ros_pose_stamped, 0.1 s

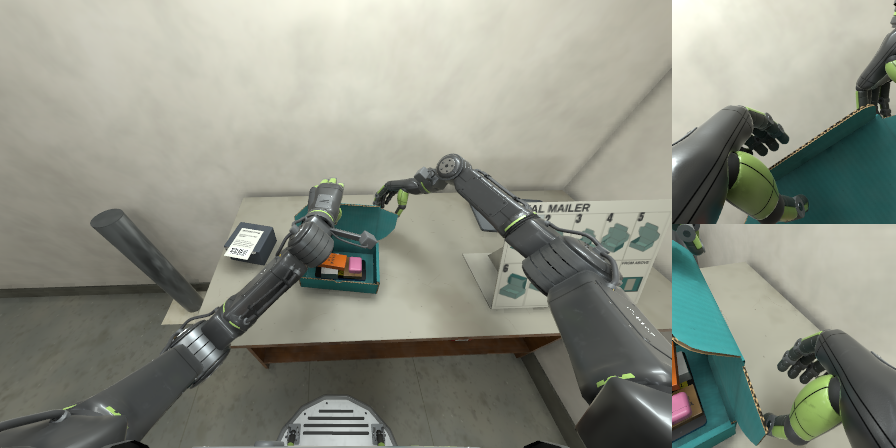R 619 -151 969, -23 34 -91, 81 58 1, 49, tips 15 15 125, 21 79 125, 4 79 125, -13 79 121, -28 81 110. L 560 -3 1049, 63 -10 -77, -76 11 -64, 61, tips 15 -9 124, 21 -85 126, 4 -85 126, -12 -85 121, -27 -87 110. Base. Head 0 46. Camera 105 -1 1449, 69 0 -72, 0 -100 0
right_pose: {position: {x: 0.6187, y: -0.1509, z: 0.9691}, orientation: {x: -0.445, y: -0.871, z: -0.101, w: 0.182}}
right_gripper: {position: 0.0494}
right_thumb: {thumb_x: 0.0149, thumb_y: 0.0147, thumb_z: 0.1246}
right_index: {index_x: 0.0213, index_y: 0.0791, index_z: 0.1255}
right_middle: {middle_x: 0.0041, middle_y: 0.0790, middle_z: 0.1254}
right_ring: {ring_x: -0.0128, ring_y: 0.0794, ring_z: 0.1212}
right_little: {little_x: -0.0276, little_y: 0.0813, little_z: 0.1096}
left_pose: {position: {x: 0.5597, y: -0.0025, z: 1.0486}, orientation: {x: -0.614, y: 0.713, z: -0.259, w: 0.218}}
left_gripper: {position: 0.0611}
left_thumb: {thumb_x: 0.0149, thumb_y: -0.0087, thumb_z: 0.1241}
left_index: {index_x: 0.0213, index_y: -0.0849, index_z: 0.1257}
left_middle: {middle_x: 0.0037, middle_y: -0.0847, middle_z: 0.1256}
left_ring: {ring_x: -0.0122, ring_y: -0.0850, ring_z: 0.1215}
left_little: {little_x: -0.0271, little_y: -0.0866, little_z: 0.1095}
base: {forward: 0.0000, left: 0.0000, turn_left: 0.000}
head: {pan: 0.001, tilt: 0.800}

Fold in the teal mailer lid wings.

right_pose: {position: {x: 0.6191, y: -0.1499, z: 0.9686}, orientation: {x: -0.446, y: -0.871, z: -0.101, w: 0.182}}
right_thumb: {thumb_x: 0.0151, thumb_y: 0.0148, thumb_z: 0.1247}
right_index: {index_x: 0.0214, index_y: 0.0788, index_z: 0.1248}
left_pose: {position: {x: 0.5619, y: -0.0006, z: 1.0474}, orientation: {x: -0.614, y: 0.713, z: -0.259, w: 0.217}}
left_gripper: {position: 0.0615}
left_thumb: {thumb_x: 0.0142, thumb_y: -0.0083, thumb_z: 0.1241}
left_middle: {middle_x: 0.0038, middle_y: -0.0853, middle_z: 0.1256}
left_ring: {ring_x: -0.0121, ring_y: -0.0845, ring_z: 0.1215}
base: {forward: 0.0000, left: -0.0001, turn_left: 0.000}
head: {pan: 0.003, tilt: 0.800}
